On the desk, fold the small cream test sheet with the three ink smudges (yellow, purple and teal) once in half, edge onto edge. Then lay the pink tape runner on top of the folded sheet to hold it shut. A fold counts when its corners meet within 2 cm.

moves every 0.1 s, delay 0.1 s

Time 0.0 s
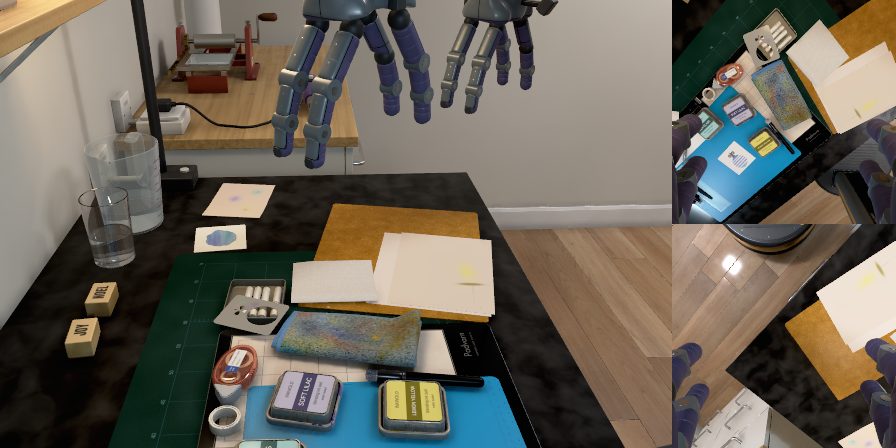C528 R559573505500600500433500426151t522413676i522587676m478587676r478413676e660519542 L502557413500600500567500574151t522588676i522412676m478412676r478588676e567492329

hold
Le499504499
Le497510498
L500500500e496514498
Lt500497500i500503500m500503500r500497500e496514498
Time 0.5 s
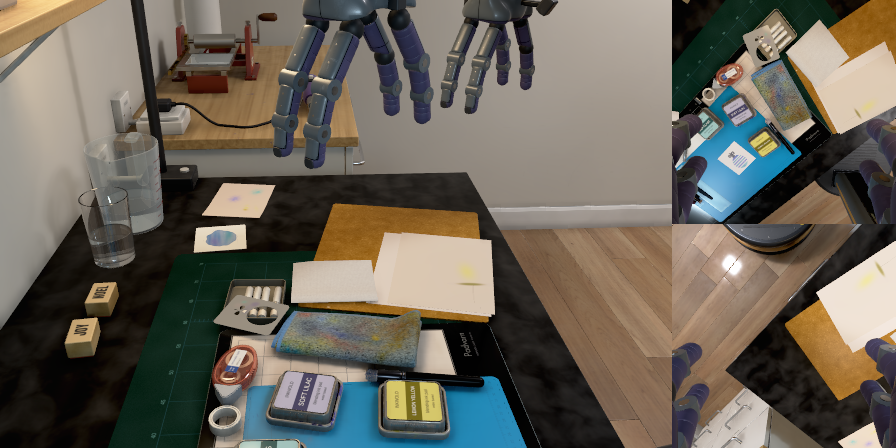C528 R559573505500600500433500426151t522413676i522587676m478587676r478413676e660519542 L502557413500600500567500574151t522588676i522412676m478412676r478588676e567495329

L500507502501496506500t500496501i500505502m500505502r500495502e501514493
L499517505502491513500t500483504i500525506m500525506r500475506e504520488
L499519508502490514500t500497500i500502500m500502500r500498500e503524488
R501499500 L498516509503492513500t500487503i500521504m500521504r500479504e500529492
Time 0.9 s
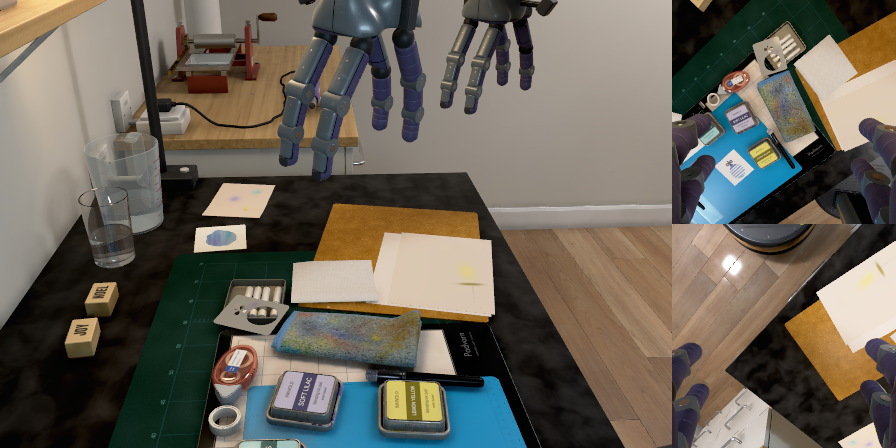C528 R559574505500600500433500426151t522413676i522587676m478587676r478413676e660519542 L501562414488599501560506580132t522577678i522426680m478426680r478574680e567502326

L498514509503493512500t500507497i500490496m500490496r500510496e500531493
L498514510503493511500t500497500i500506500m500506500r500494500e501516496
L498514510503493511500t500508497i500487496m500487496r500513496e504497496
L498515512503492511500e501498499
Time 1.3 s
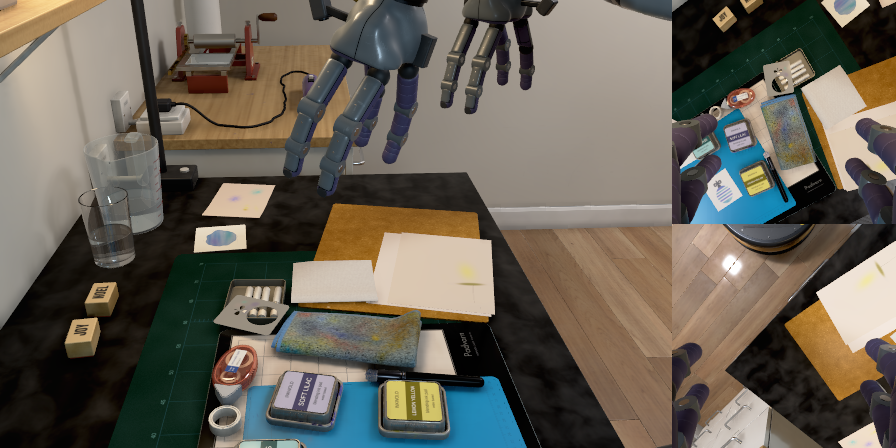C528 R559574505500600500433500426151t522413676i522587676m478587676r478413676e660519542 L499569419470595503549512586131t522577677i522427679m478427679r478573679e567513322

L495517519505492513500e494523503
L492520524506491515500e490547508
L491519526507491515500t500501500e490551513
L490518529506491514500e489549518
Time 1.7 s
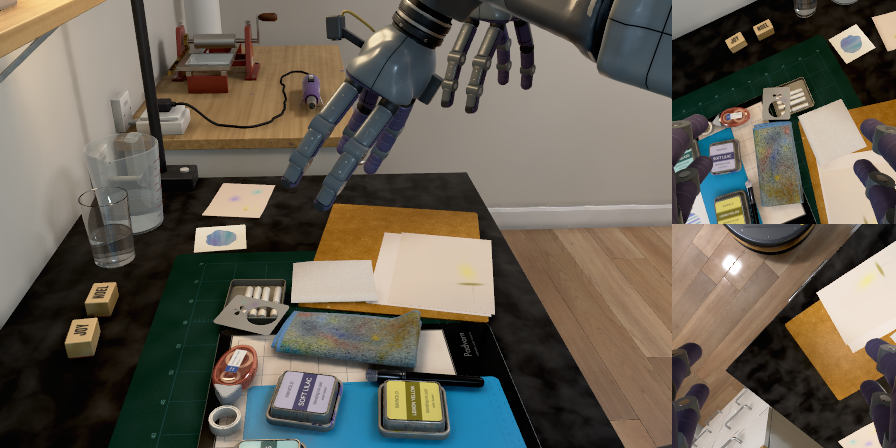C528 R559573505500600500433500426151t522413676i522587676m478587676r478413676e660519542 L496576427451587505534514593145t522582676i522418676m478418676r478582676e565523324

L488514536506492514500e487547526
L487511542506494513500e487544532
L485511545506495511500e488543539
L482507550505495510500e488542548
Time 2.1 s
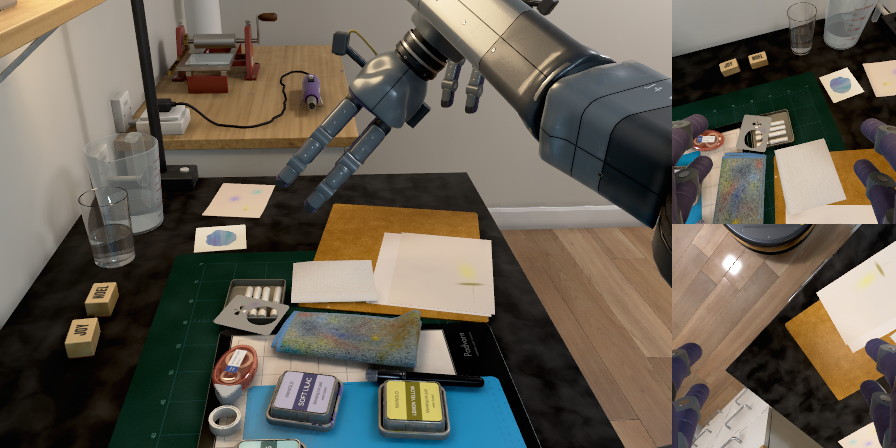C528 R559573505500600500433500426151t522413676i522587676m478587676r478413676e660519542 L490582444435576506521510597146t522583676i522418676m478418676r478582676e560544335

L480504554505496509500
L478500559504497508500
L477497562503498506500
L478494561503498505500e490507560
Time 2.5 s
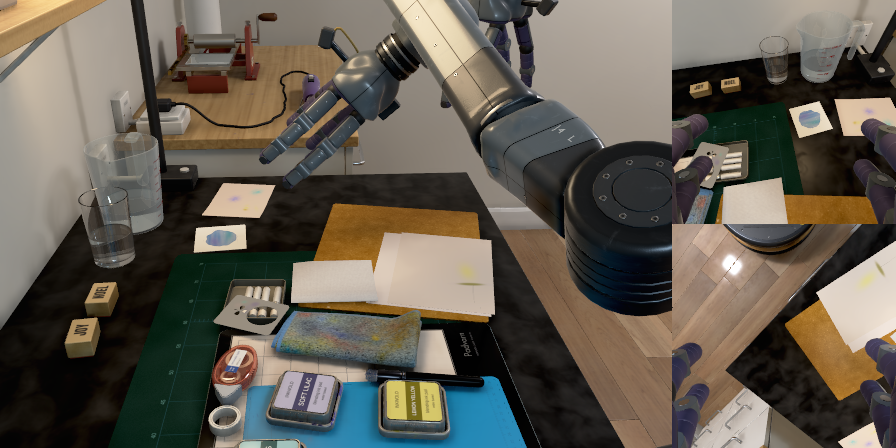C528 R559573505500600500433500426151t522413676i522587676m478587676r478413676e660519542 L480583468426567507513505599146t522583676i522418676m478418676r478582676e555560359

L479493556503499504500e488489553
L479491555502499504500e487476550
L477489558502500504500e489470554
L477488559502500503500e495470557
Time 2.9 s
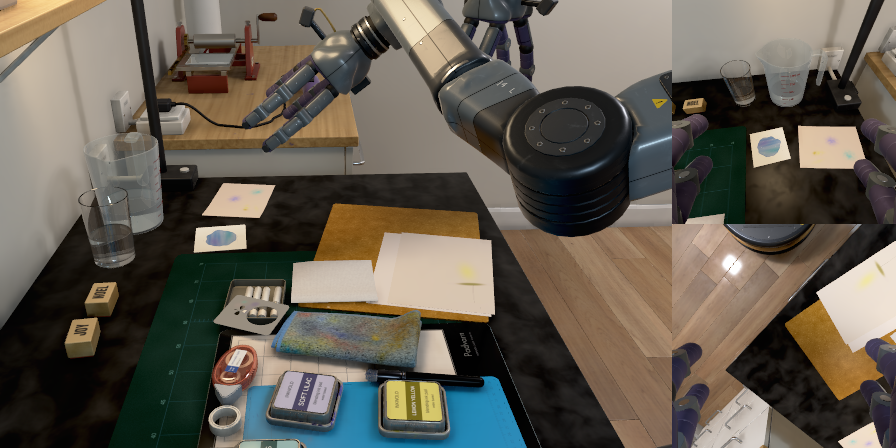C528 R559573505500600500433500426151t522413676i522587676m478587676r478413676e660519542 L472580491423563506510503599146t522583676i522418676m478418676r478582676e550556385

L477487557502500502500e501469558
L481488550502500502500e505470553
L485490539e507471542
L490493525501501501500e505476528
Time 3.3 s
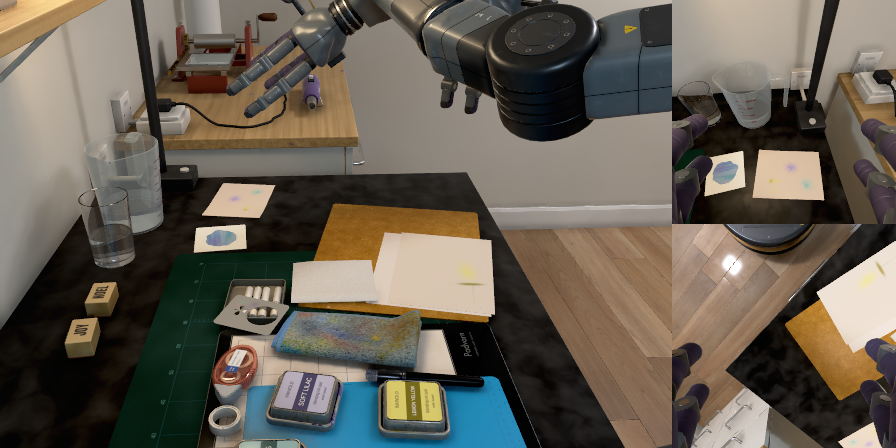C528 R559574505500600500433500426151t522413676i522587676m478587676r478413676e660519542 L461574518420560507509501600146t522583676i522418676m478418676r478582676e550543411

L495496510e502489511
L498500500
hold
L499501498500500500500
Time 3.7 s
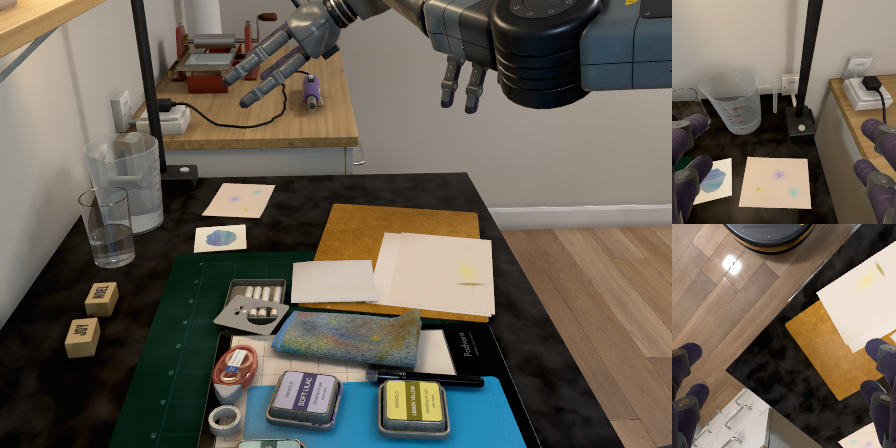C528 R559573505500600500433500426151t522413676i522587676m478587676r478413676e660519542 L459573523420559508510500600146t522583676i522418676m478418676r478582676e551537418

R500502501 L500502500
R500507501e500506500 L501506501e500507500
R500513500e500514500 L500513500e500514500
R500519499e500520500 L499520499e500520500
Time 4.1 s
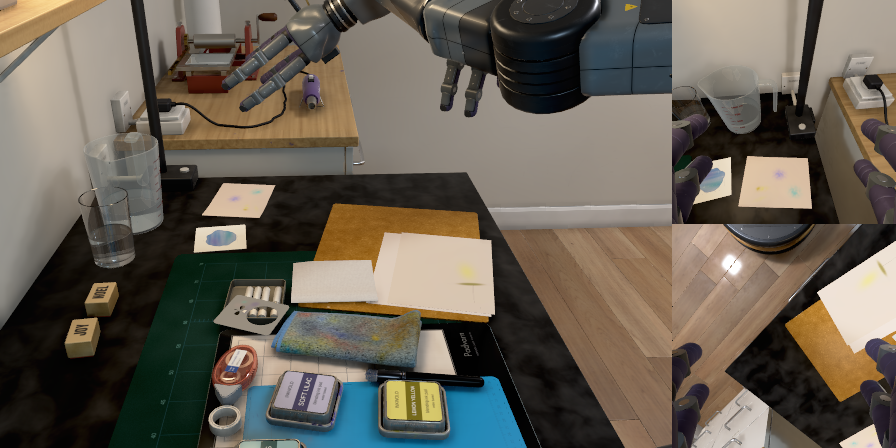C528 R559576505500600500433500426151t522413676i522587676m478587676r478413676e660520542 L459575523420559508510500600146t522583676i522418676m478418676r478582676e551538418

R500524499e500523500 L499525500e500522500
R500528500e500525500 L500527500e500524500
R500525501e500523500 L501524500e500523500
R500521500e500521500 L501521500e500521500
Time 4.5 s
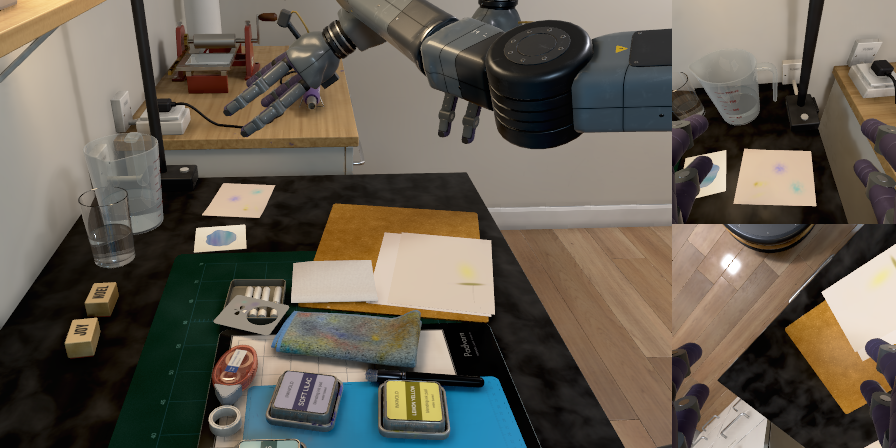C528 R559586505500600500433500426151t522413676i522587676m478587676r478413676e660530542 L459585522420559507510500600146t522583676i522418676m478418676r478582676e551548418

R500519500e500520500 L500519500e500520500
R501520500e500521500 L500520500e500521500
R501520500e500522500 L500520500e500522500
R500520500e500521500 L500520500e500522499
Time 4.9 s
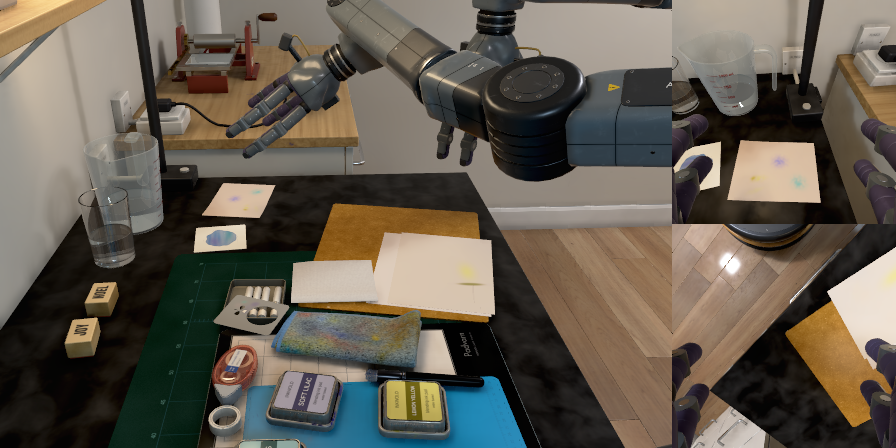C528 R559596505500600500433500426151t522413676i522587676m478587676r478413676e660540542 L459596522420559507510500600146t522583676i522418676m478418676r478582676e551557418

R500521500e500521500 L500521500e500522500
R500519500e500521500 L500519499e500521500
R500514500e500517500 L500514500e499517500
R500507500e500509500 Le500510500
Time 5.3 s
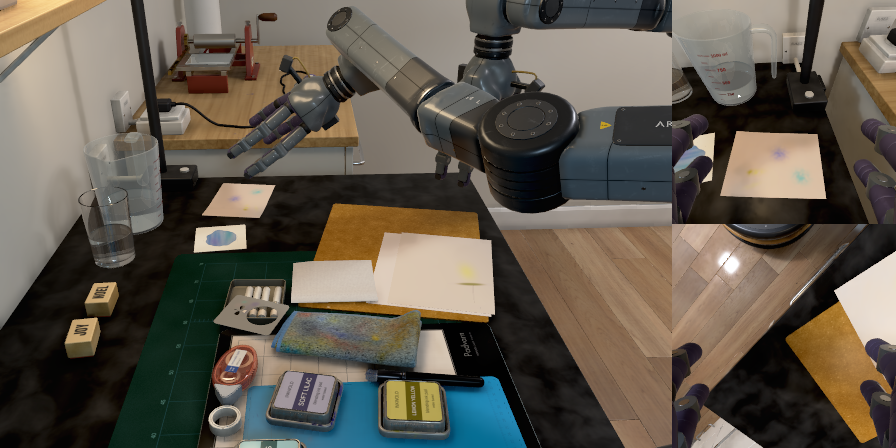C528 R559605505500600500433500426151t522413676i522587676m478587676r478413676e660550542 L459604522420559507509500600146t522583676i522418676m478418676r478582676e551567418

L501501500
hold
hold
hold
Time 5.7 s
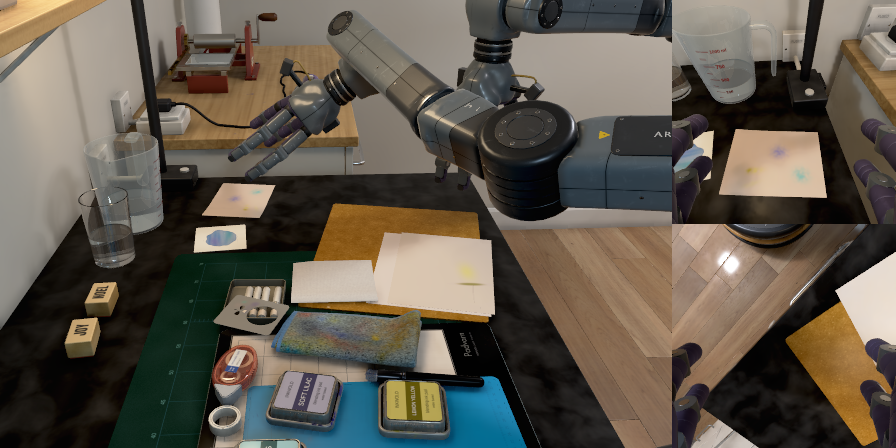C528 R559606505500600500433500426151t522413676i522587676m478587676r478413676e660552542 L459605522420559507509500600146t522583676i522418676m478418676r478582676e551570418

R500500500 L497504499501500503500
L495507497501500506500e497499494
L493512496501500509500e497499492
L491515497501500510500e498497494
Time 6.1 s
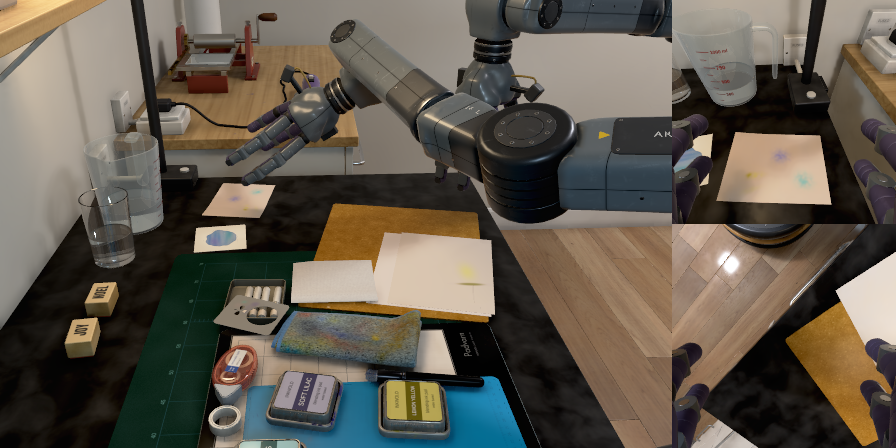C528 R559606505500600500433500426151t522413676i522587676m478587676r478413676e660552542 L457607522416554508509500600146t522583676i522418676m478418676r478582676e551570417

L490522496501500511500e498493499
L490524496501500511500e500493501
L491523497501500508500e502495505
L494520499501500504500e503498508
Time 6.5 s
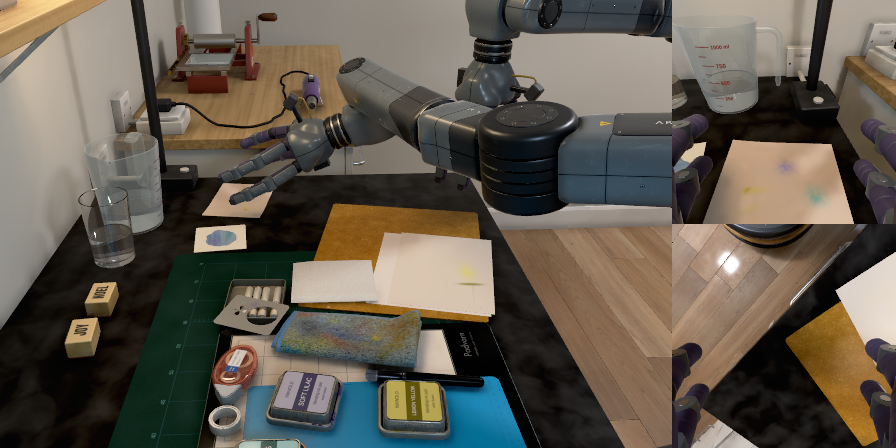C528 R559606505500600500433500426151t522413676i522587676m478587676r478413676e660552542 L453616520408539509509500600146t522583676i522418676m478418676r478582676e550568416

L498515500e503499506
L500511500e502499504
L501508500e502498503
L501506500e501499503
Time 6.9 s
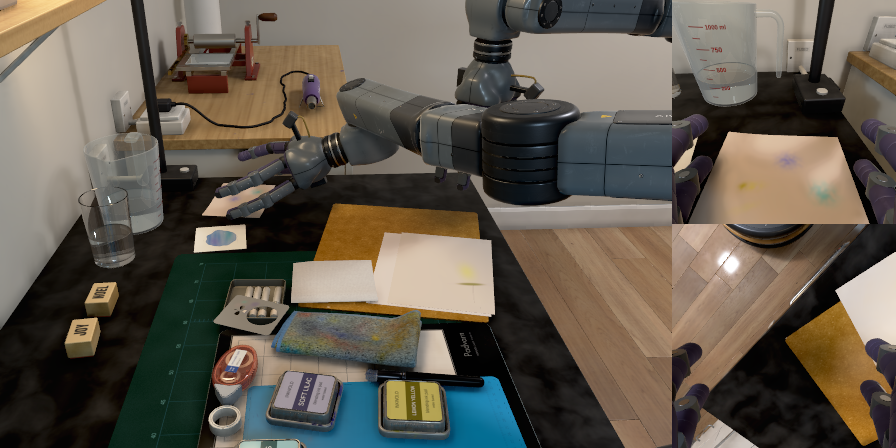C528 R558606505500600500433500426151t522413676i522587676m478587676r478413676e660552542 L451622520408537509509499600146t522583676i522418676m478418676r478582676e551567419

L500503500e501498501
hold
hold
hold
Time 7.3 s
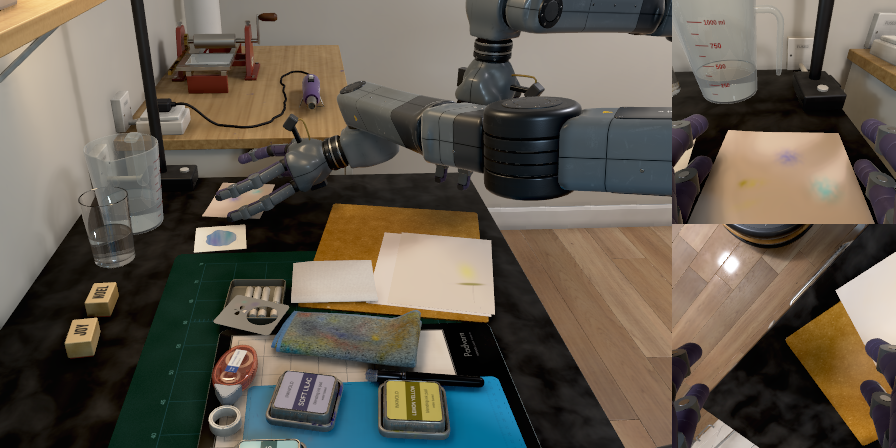C528 R559606505500600500433500426151t522413676i522587676m478587676r478413676e660551542 L452623520408537509510500600146t522583676i522418676m478417676r478582676e552566420

L500502500500500500500
L500503500t500495500i500503500m500503500r500497500
Lt500487500i500511500m500511500r500489500e500498500
Li500511500m500512500
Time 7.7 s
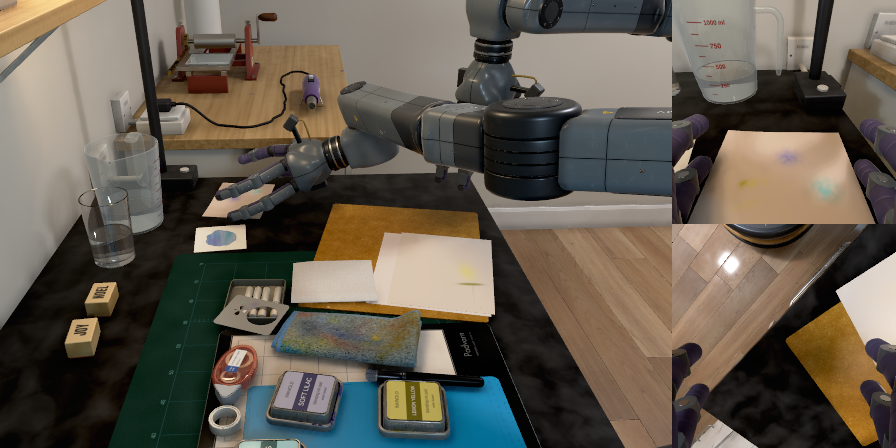C528 R559606505500600500433500426151t522413676i522587676m478587676r478413676e660552542 L452623520407537509510500600141t522580676i522420676m478418676r478582676e552566420

Lt500492500i500510499m500513500r500488500
Lt500496500i500510499m500513500r500488500
Lt500497500i500511500m500514501r500487501
Lt500496500i500505500m500514501r500486501
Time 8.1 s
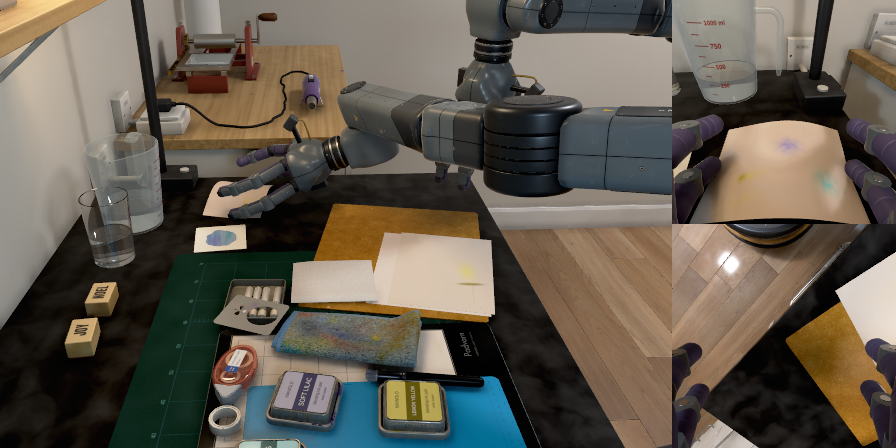C528 R559606505500600500433500426151t522413676i522587676m478587676r478413676e660552542 L452623520407537509510500600115t522568676i522434676m478429675r478571675e552566420

Lt500494500i500505500m500507501r500493501
Lt500493500i500503500m500507501r500494500
Lt500494500m500506501r500495500
Lt500500499
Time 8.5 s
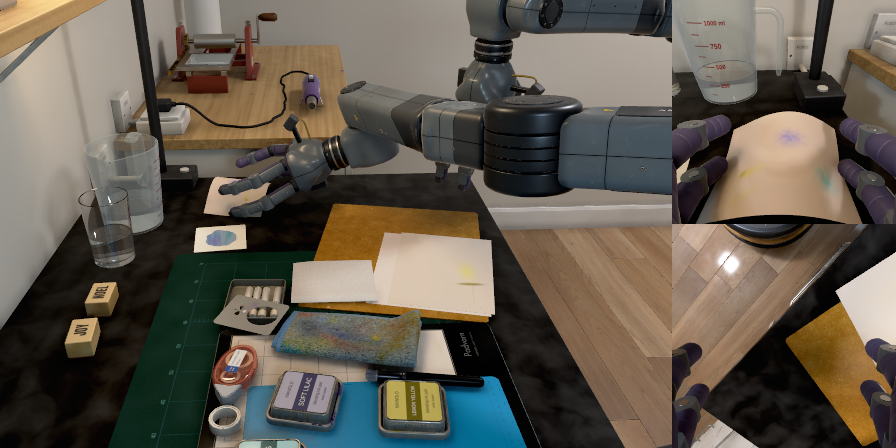C528 R559606505500600500433500426151t522413676i522587676m478587676r478413676e660552542 L452623520407537509510500600103t522562676i522440676m478434675r478565676e552566420

Lt500500499r500494500
Lt500499500m500506500
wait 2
Lt500501500i500503500m500504501r500496501
Lt500495500i500511500m500511501r500488501
Lt500489500i500519499m500520501r500479500
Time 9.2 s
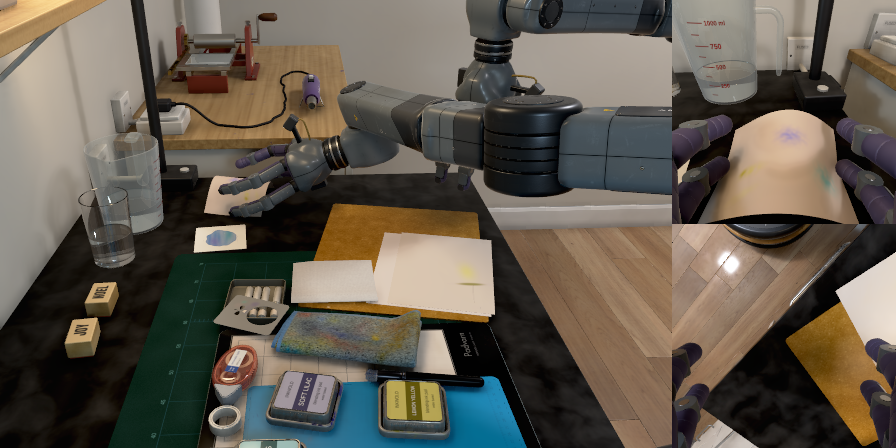C528 R559606505500600500433500426151t522413676i522587676m478587676r478413676e660552542 L452623520407537509510500600098t522559676i522442676m478436676r478562676e552566420

Lt500485499i500523498m500527499r500474499
Lt500504500i500491500m500501500r500503500
Lm500492500r500512500
Lm500487500r500517500
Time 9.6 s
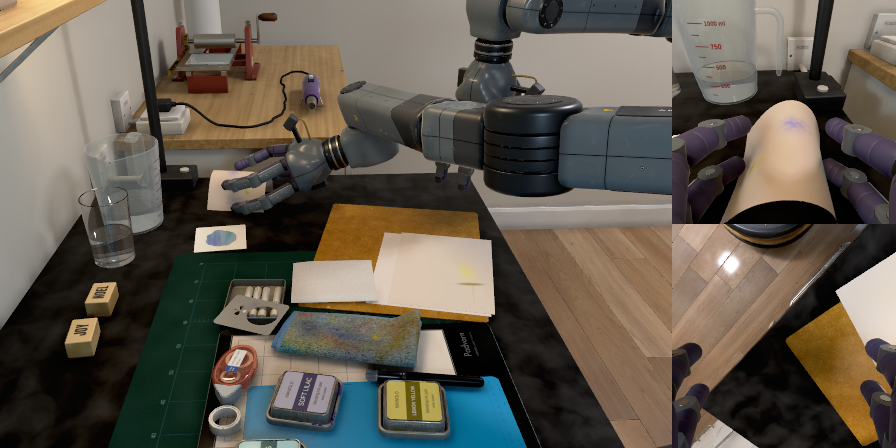C528 R559606505500600500433500426151t522413676i522587676m478587676r478413676e660552542 L452623520407537509510500600079t522552676i522454676m478449676r478550676e552566420

Lm500490500r500511500
Lr500506500
Lt500498500i500502500m500499500r500498500
L500502499m500504500r500496500
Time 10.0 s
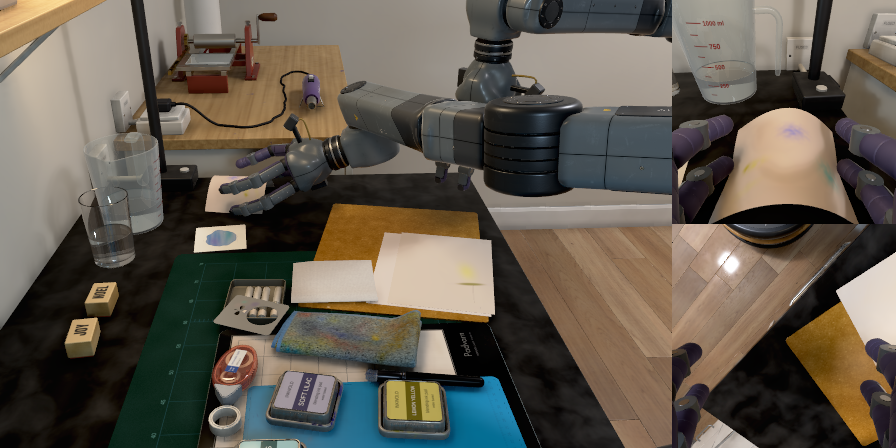C528 R559606505500600500433500426151t522413676i522587676m478587676r478413676e660552542 L452623520407537509510500600097t522558676i522442676m478440676r478565676e552566421

L500501499t500495500i500505500r500491500e500494500
L500500499t500497500m500505500r500489500e500492501
L500499500i500505500m500505500r500488500e500495500
L500498501i500504500m500505500r500495500e500496500
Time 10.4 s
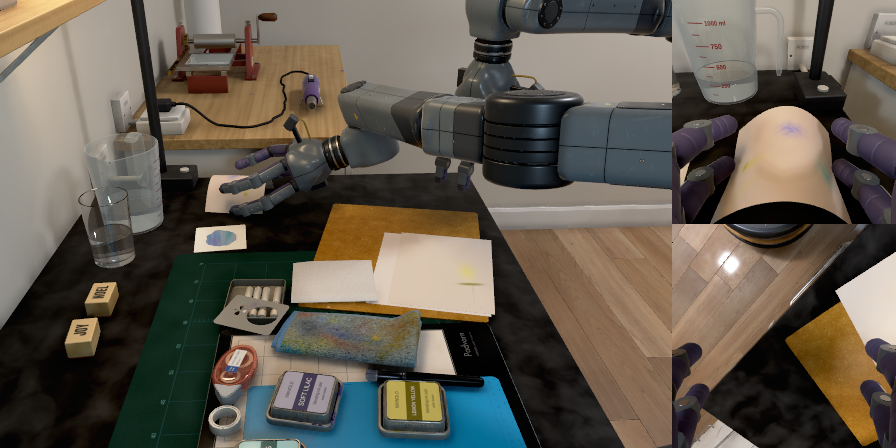C528 R559606505500600500433500426151t522413676i522587676m478587676r478413676e660552542 L452623520407537509510500600088t522554676i522446676m478442676r478557676e552564421

L500497501t500496500i500505500m500509500r500495500e501492502
L500496500t500498500i500505500m500510500r500495500e501491502
Lt500496500m500505500e500495500
Lt500495500m500505500r500495500
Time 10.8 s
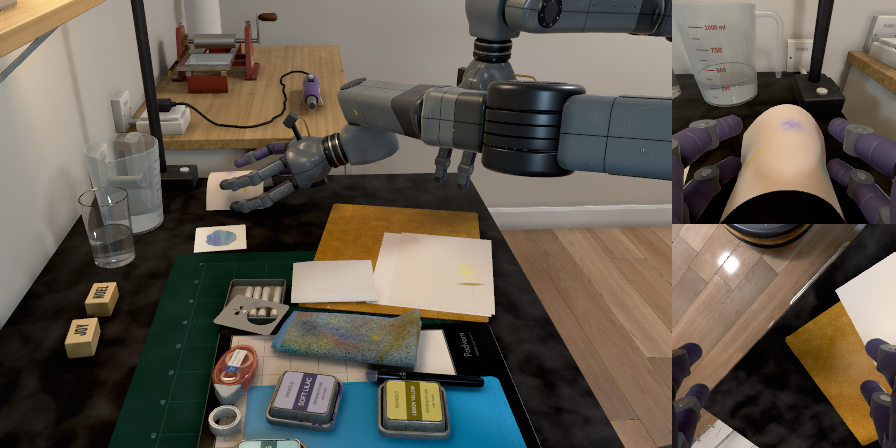C528 R558606505500600500433500426151t522413676i522587676m478587676r478413676e660551542 L451622520408537509510500600081t522551676i522451676m478448676r478553676e552561422

L500500500m500504500r500495500
Lt500499500i500503500m500503500r500497500
R501500499 Lt500495499i500510499m500510499r500490499
Lt500493500i500507500m500507500r500493500
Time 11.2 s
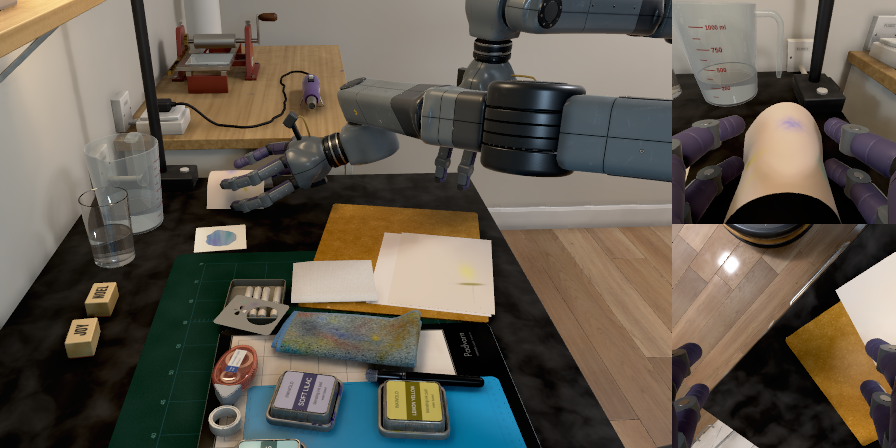C528 R559606505500600500433500426151t522413676i522587676m478587676r478413676e660552542 L452622520408537509510500600074t522547676i522454676m478451676r478550676e552561422

Lt500488500i500512500m500512500r500488500
Lt500489500i500511500m500512500r500488500
Lt500488500i500511500m500512500r500488500
Lt500495500i500504500m500512500r500488500
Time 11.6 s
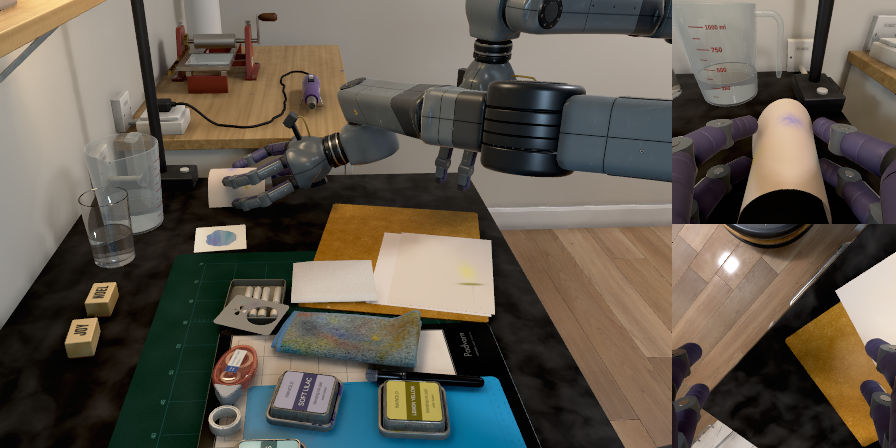C528 R559606505500600500433500426151t522413676i522587676m478587676r478413676e660552542 L452622520408537509510500600047t522534676i522468676m478462676r478539676e552561422

Lt500496500i500504500m500505500r500490500
Lt500497500m500506500r500495500
Lt500499500i500501500m500503499
Lt500494498i500509498m500512497r500490497
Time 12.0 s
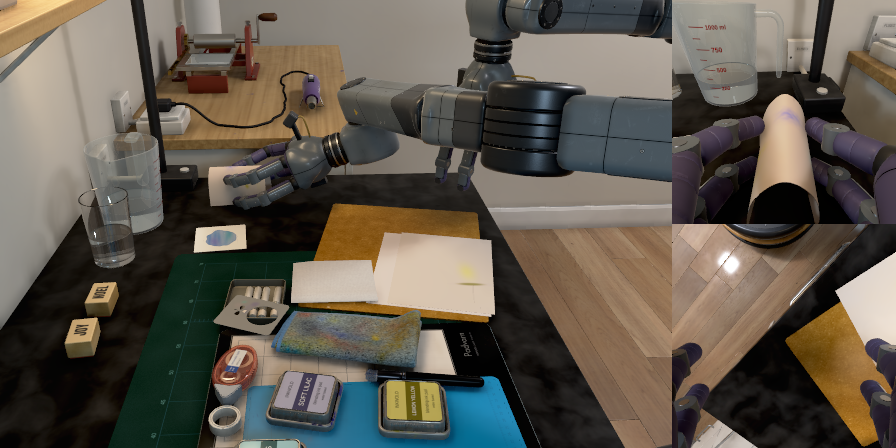C528 R559606505500600500433500426151t522413676i522587676m478587676r478413676e660552542 L452622520408537509510500600036t522528676i522472676m478469676r478531676e552561422

Lt500488496i500517495m500520494r500482494
Lt500485496i500521493m500523493r500478493
Lt500488496i500517494m500517494r500483494
Lt500491498i500512496m500511497r500488497
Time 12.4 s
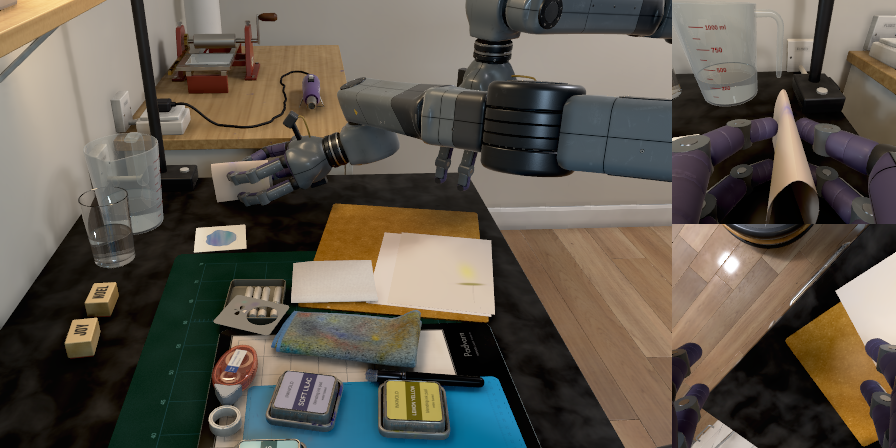C528 R559606505500600500433500426151t522413676i522587676m478587676r478413676e660552542 L452622520408537509510500600009t522516672i522488671m478488671r478513671e552561422

Lt500493499i500509498m500507499r500492499
Lt500494499i500507498m500507498
Lt500493498i500509497m500509497r500491497
Lt500492498i500510497m500511497r500490497
hold
Li500511496m500511496r500489496
L500502500t500493498i500509497m500508497r500491497e501498501
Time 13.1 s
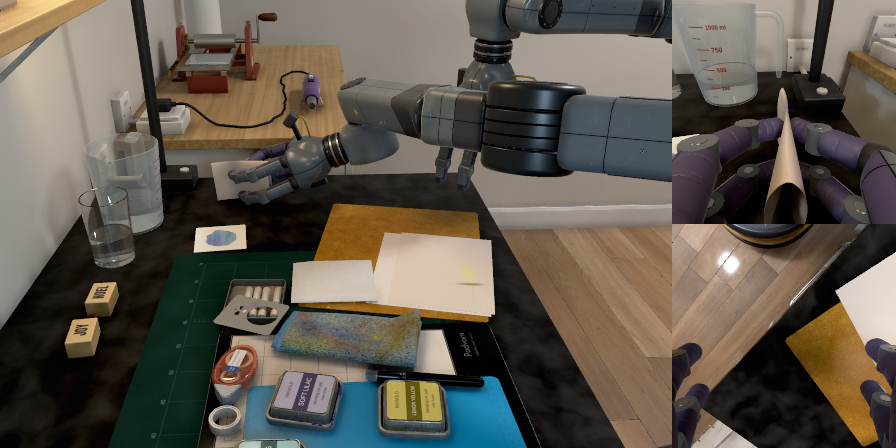C528 R559606505500600500433500426151t522413676i522587676m478587676r478413676e660552542 L452622520408537509510500600000t522511673i522492672m478491672r478510672e552561422

L500503500t500495499i500506498m500506498r500494498e502497504
Lt500504501i500496501m500496501r500503501
Lt500521502i500478503m500478503r500521503
Lt500532502i500466503m500466503r500533503
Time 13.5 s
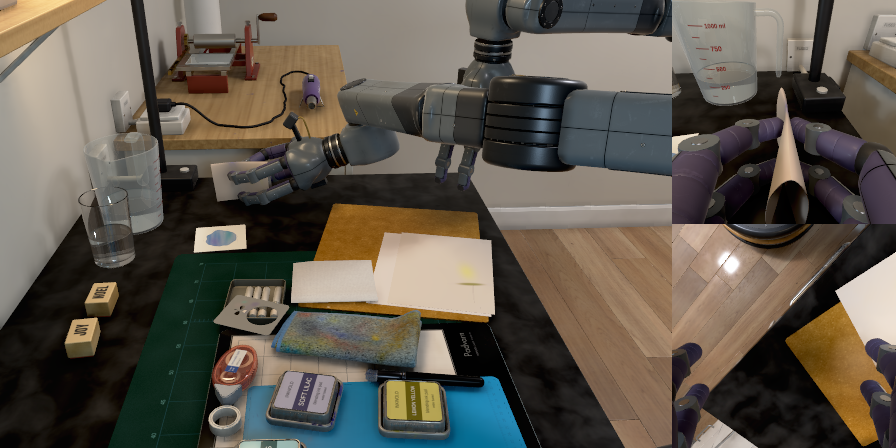C528 R559606505500600500433500426151t522413676i522587676m478587676r478413676e660551542 L452622520407537509509500600001t522512674i522491673m478491673r478510673e552560423

Lt500527501i500468502m500467502r500532502
L500500500i500481501m500477500r500523500
Li500492500m500492500r500508500
Lm500499500r500501500
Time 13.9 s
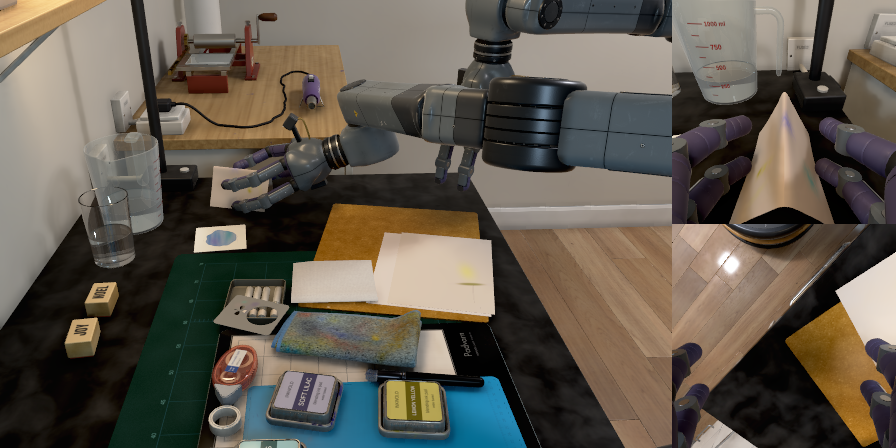C528 R559606505500600500433500426151t522413676i522587676m478587676r478413676e660552542 L451623520408537509510500600063t522542676i522460676m478458676r478541676e552560423

L500499500t500496500i500505500m500505500r500495500
L497497500t500488500i500512500m500512500r500488500
L493495500m500512500r500488500e502494504
L491493501t500495500i500505500m500505500r500495500e503493506
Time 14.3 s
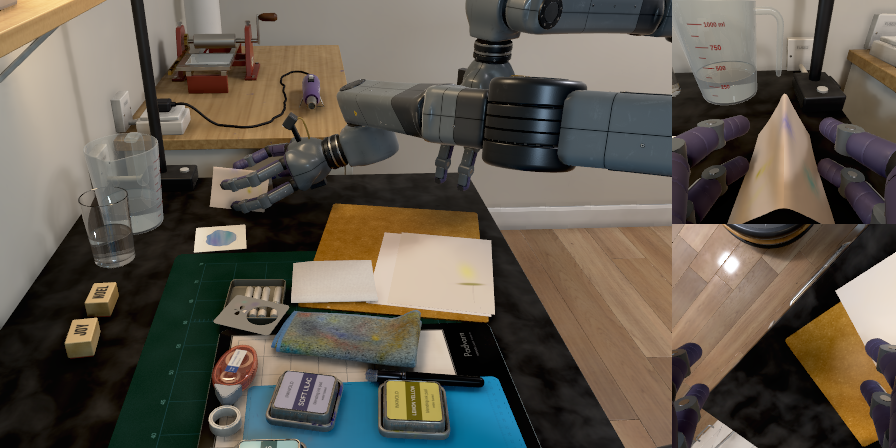C528 R559606505500600500433500426151t522413676i522587676m478587676r478413676e660552542 L451623520408537509510500600061t522540676i522460676m478458676r478542676e552560423

L490491501t500498500i500503500m500505500r500495500e503494506
L491493501t500495499i500507499m500507499r500493499e503497506
L492494501t500499500i500501500m500503500r500497500e502497503
L496496501m500501500e501497502
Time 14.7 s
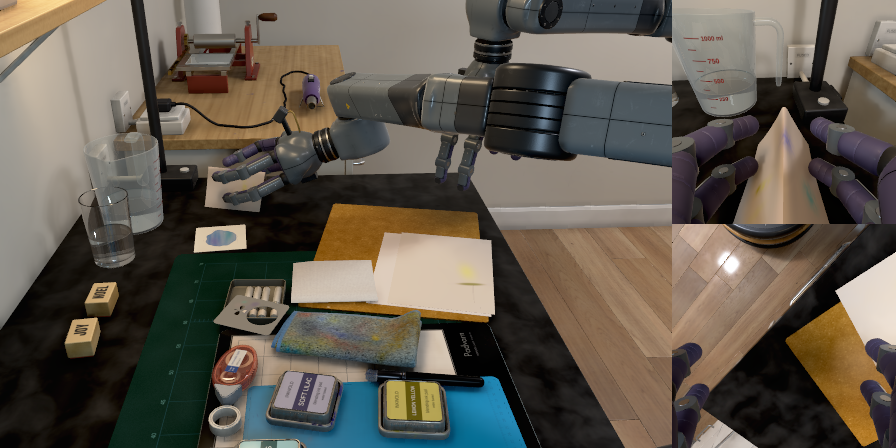C528 R559606505500600500433500426151t522413676i522587676m478587676r478413676e660552542 L447620520408537509509500600046t522533676i522468676m478466676r478533676e554558426

L499498500i500498500
hold
Lt500496500i500504500m500504500r500496500
Lt500495500i500505500m500505500r500495500
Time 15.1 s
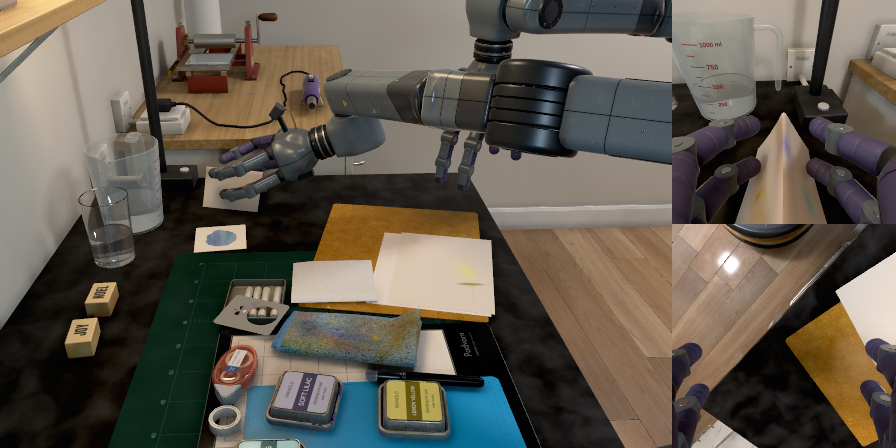C528 R559606505500600500433500426151t522413676i522587676m478587676r478413676e660552542 L446618521408537509510500600046t522533676i522468676m478468676r478532676e554557427

Lt500495500m500505500r500495500
Lt500495500i500505500m500505500r500495500
Lt500495500i500505500m500505500r500495500
Lt500495500i500505500m500505500r500495500
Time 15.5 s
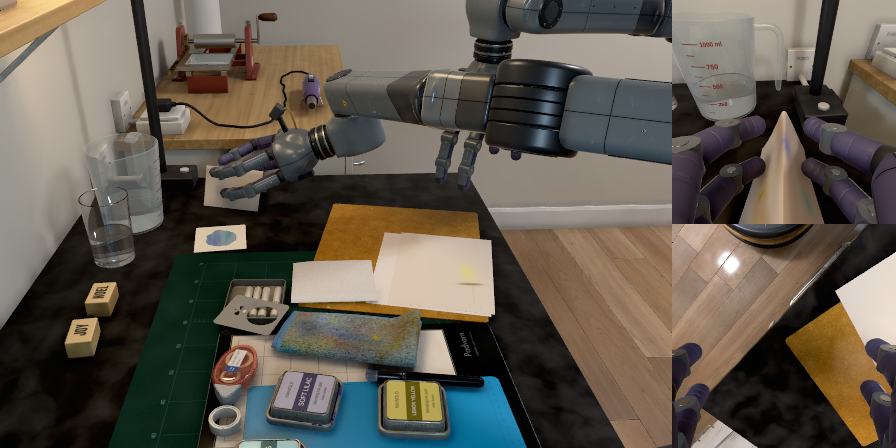C528 R559606505500600500433500426151t522413676i522587676m478587676r478413676e660552542 L446619521408537509510500600035t522527676i522473676m478473676r478528676e554557427

Lt500495500i500505500m500505500r500494500
Lt500495500i500505500m500506500r500494500
Lt500495500i500505500m500506500r500494500
Lt500495500i500505500m500506499r500493499
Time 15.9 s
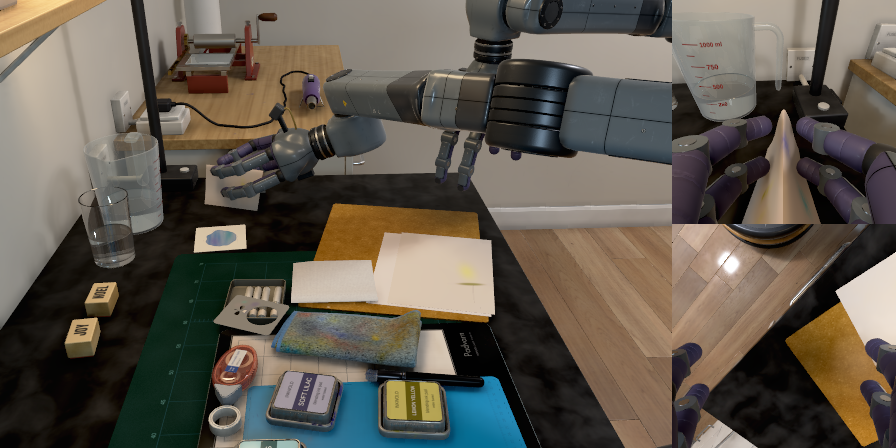C528 R559606505500600500433500426151t522413676i522587676m478587676r478413676e660552542 L446618521408537509510500600021t522519676i522480676m478478676r478522677e554557427

Lt500495500i500505500m500507499r500493499
Lt500495500i500505500r500493499
Lt500495500i500505500m500506500r500494500
Lt500495500i500505500m500506500r500494500
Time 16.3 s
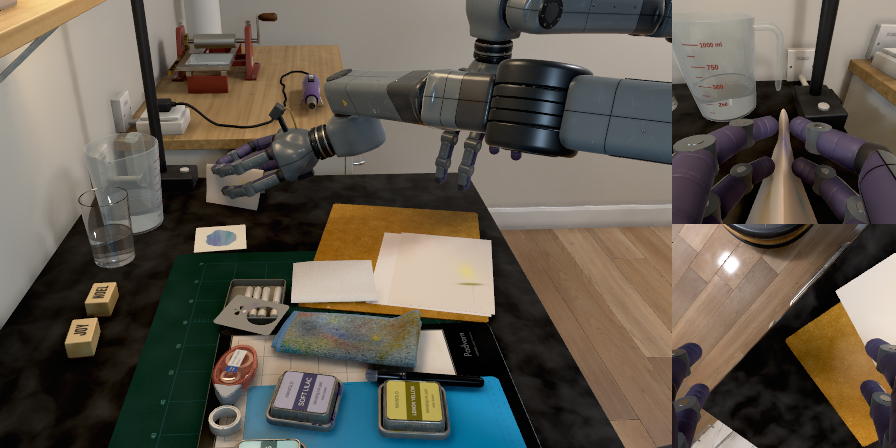C528 R559606505500600500433500426151t522413676i522587676m478587676r478413676e660552542 L446618521408537509510500600008t522513676i522485676m478482676r478517676e554557427

Lt500495500i500505500m500506499r500493499
Lt500495500i500505500m500507499r500492499
Lt500495500i500505500m500507499r500492499
Lt500494499i500506499m500507499r500492499
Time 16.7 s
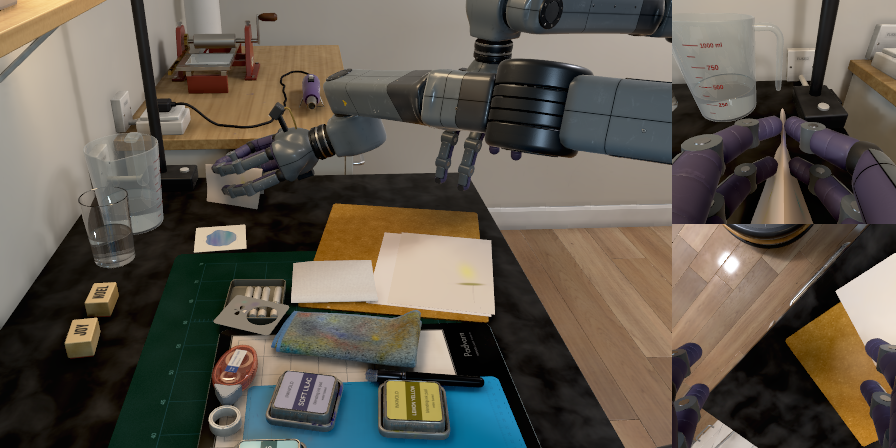C528 R559606505500600500433500426151t522413676i522587676m478587676r478413676e660552542 L446618521408537509510500600000t522509677i522489677m478486677r478513677e554557427

Lt500505499i500498499m500501499r500500499
Lt500515498i500489498m500491498r500511498
Lt500526497i500477498m500480498r500522497
Lt500521499m500477498r500525497
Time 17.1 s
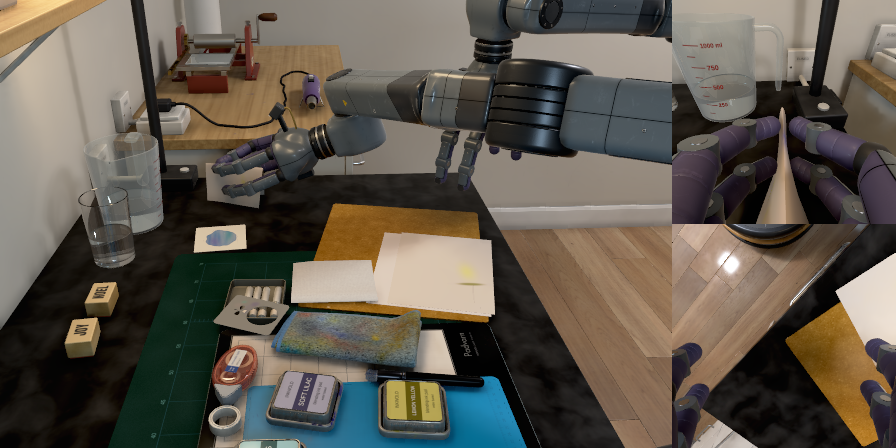C528 R559606505500600500433500426151t522413676i522587676m478587676r478413676e660552542 L446618520408537509510500600014t522518676i522484676m478483676r478517676e554557427

Lt500510500i500488500m500480498r500521497
Lt500501501m500494500r500506500
Li500500501m500503501r500497502
Lr500493503
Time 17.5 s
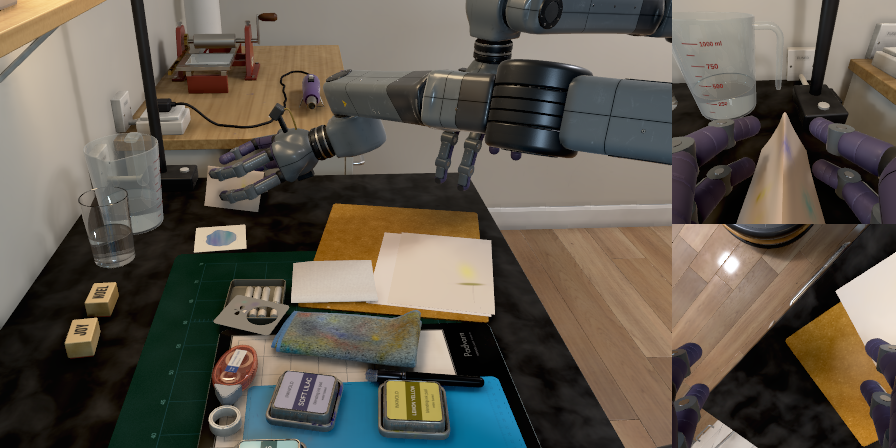C528 R559606505500600500433500426151t522413676i522587676m478587676r478413676e660552542 L446619521408537509510500600045t522532675i522468675m478463675r478538674e554557427

Lr500495501
hold
L501498500500500499500t500499500i500501500m500502500r500498500
L508490499499500494500t500496499i500507498m500505499r500494499
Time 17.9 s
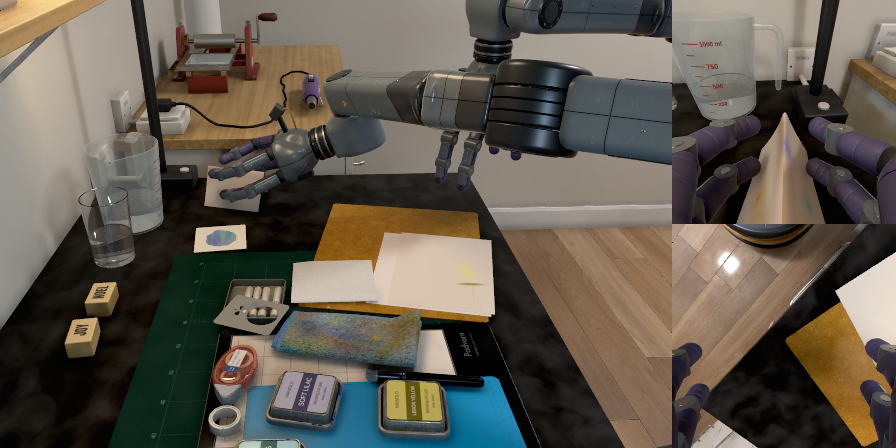C528 R559606505500600500433500426151t522413676i522587676m478587676r478413676e660552542 L446619521408537509510500600045t522532676i522468676m478468676r478532676e554557427

L515481498499500489500t500499500i500501500m500501500r500499500
L520479498499500486500t500495499i500508498m500507499r500492498
L523483498499500484500t500501501i500498501m500499501r500502501
L522489498499500485500
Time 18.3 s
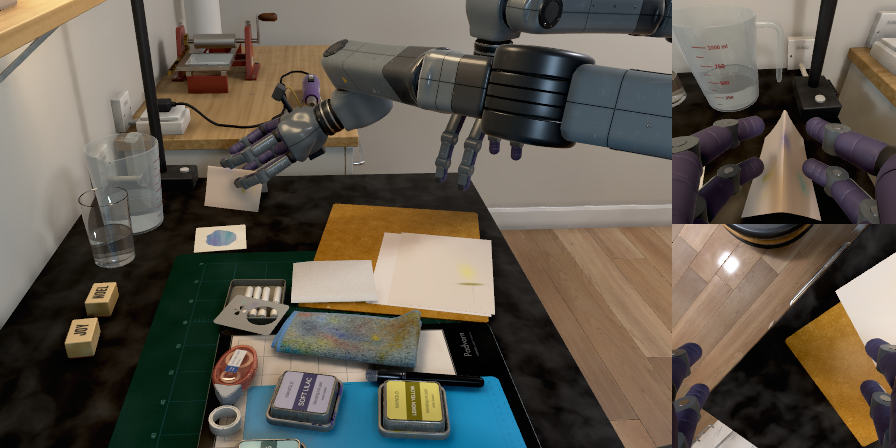C528 R559606505500600500433500426151t522413676i522587676m478587676r478413676e660552542 L453612520415552508509500600036t522528675i522473675m478472675r478527675e551552421

L518493498499500488500r500504501
L510496499499500493500
L503498500i500499500
hold
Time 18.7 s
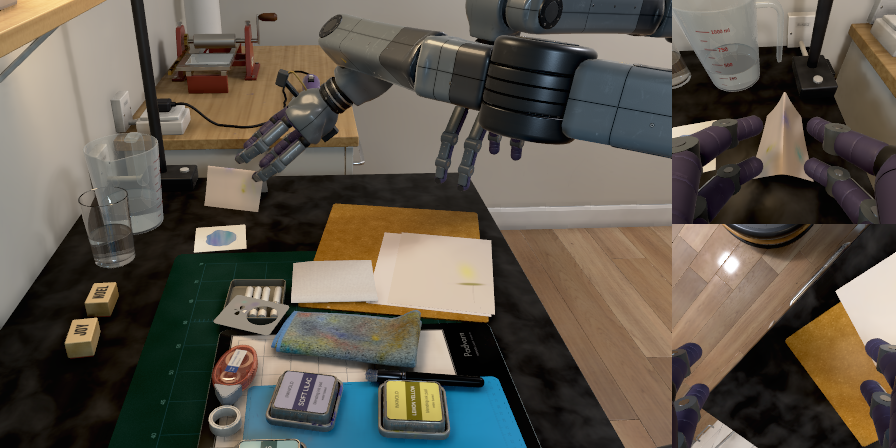C528 R559606505500600500433500426151t522413676i522587676m478587676r478413676e660552542 L459610519423564508510500600041t522530676i522470676m478470676r478530676e550549417

hold
L496503499500501500500t500495500i500505500m500504500r500496500
L493505499m500505500r500495500
L492507500500501500500t500494500i500505500m500505500r500495500
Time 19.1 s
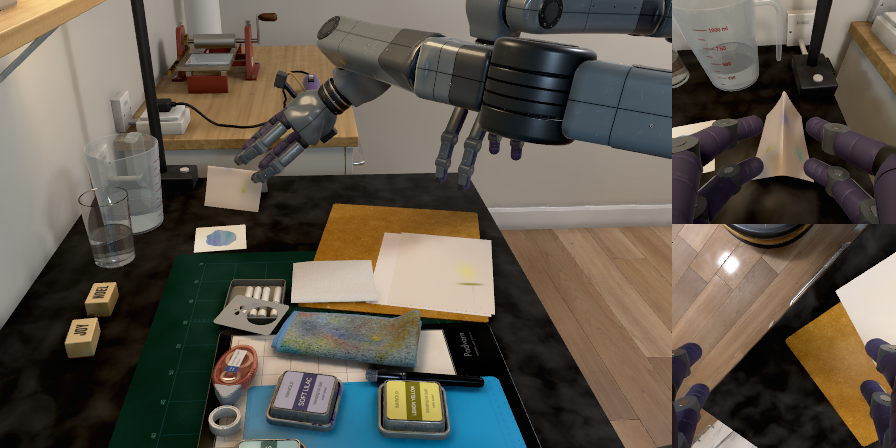C528 R559606505500600500433500426151t522413676i522587676m478587676r478413676e660552542 L458611519424564508510500599037t522528676i522472676m478471676r478529676e550549418

L495507501t500495500i500505500m500505500r500495500
L498505500t500495500i500505500m500505500r500495500
Lt500497499i500505499m500505499r500495499
Lt500488496i500517494m500517494r500484494
